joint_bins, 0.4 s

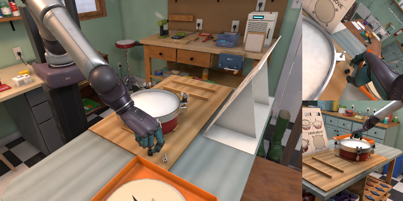R joints 23 53 22 81 8 16 -42, 690 -25 50, 1 0 -100, 94 34 1, 33, tips 15 23 124, 23 71 125, 6 71 126, -10 40 66, -21 39 59. Torso joints 753. Base. Camera 1039 -318 469, -64 58 -50, 69 72 -5

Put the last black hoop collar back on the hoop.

129 136 129 126 127 122 125 88 128 128 128 128 128 128 128 128 128 128 128 128 128 128 128 128 128 128 128
